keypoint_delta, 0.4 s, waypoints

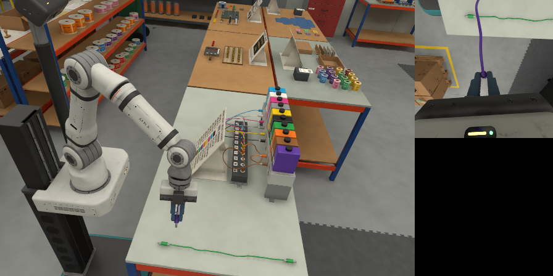R -47 753 539, -4 96 -28, 100 5 1, 13. Base. Camera 1066, 4 62 78, 100 -7 0

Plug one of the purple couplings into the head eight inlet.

R531448465522507524497505526 B500500500
